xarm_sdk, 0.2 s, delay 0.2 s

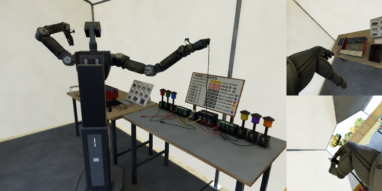R -271 -858 1563, -3 -97 24, -96 9 26, 3, tips 13 27 90, 16 47 92, 5 38 53, -8 36 47, -18 35 43. L 478 303 1515, 0 0 -100, -100 0 0, 81, tips 13 10 103, 18 -89 104, 3 -90 105, -11 -90 102, -24 -88 86. Base. Camera -1611 -324 1570, 96 -5 -28, -6 -100 0
right.set_servo_cartesian([-270.8, -858.1, 1563.4, 48.0, -69.4, 38.7])
right.set_gripper_position(27)
right.move_thumb(13.4, 27.2, 90.0)
right.move_index(15.5, 46.8, 91.8)
right.move_middle(5.3, 37.7, 52.8)
right.move_ring(-8.2, 35.6, 47.1)
right.move_little(-18.5, 35.2, 42.6)
left.set_servo_cartesian([478.0, 303.3, 1515.3, 180.0, 0.0, -90.0])
left.set_gripper_position(850)
left.move_thumb(12.7, 10.4, 103.3)
left.move_index(17.7, -89.0, 104.2)
left.move_middle(3.3, -89.5, 105.2)
left.move_ring(-10.6, -90.1, 102.1)
left.move_little(-23.6, -87.9, 85.7)
base.move(0.0, 0.0, 0.0)

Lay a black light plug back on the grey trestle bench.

right.set_servo_cartesian([-279.7, -851.3, 1563.8, 48.4, -69.6, 37.2])
right.set_gripper_position(0)
right.move_thumb(15.2, 36.3, 86.1)
right.move_index(17.3, 38.0, 86.4)
right.move_ring(-8.3, 35.7, 46.9)
right.move_little(-18.1, 34.8, 43.4)
left.set_servo_cartesian([478.1, 303.3, 1515.3, 180.0, 0.0, -90.0])
base.move(0.0, -0.1, 0.0)
